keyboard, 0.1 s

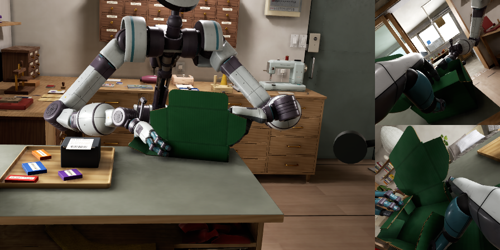R -24 472 1572, 92 38 -6, -6 -1 -100, 119, tips 20 -45 129, 30 160 130, 5 160 132. L 161 422 1553, -55 83 -2, 83 55 2, 55, tips 19 -19 153, 30 -94 154, 6 -95 155. Base. Camera 1361, 1 24 97, 100 -6 0

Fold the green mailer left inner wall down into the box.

R> r1 thumb 1 1 1 middle 0 -2 3 L> x16 thumb 0 -1 -1
